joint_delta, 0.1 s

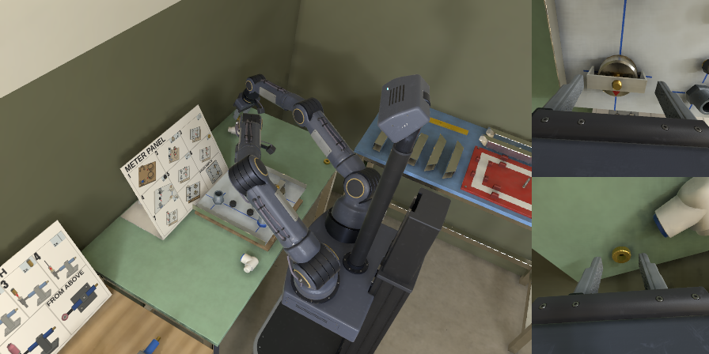R joints 14 64 -21 29 3 60 -6, 718 -465 31, 34 -10 -94, 30 95 0, 50. L joints -19 56 35 72 -43 79 62, 473 -94 109, 0 0 -100, -1 100 0, 100. Torso joints 480. Base. Camera -79 997 1296, 28 -65 -70, -87 -48 10

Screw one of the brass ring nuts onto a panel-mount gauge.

R506523500477499497502460 L532434507562535499531500 B500500500
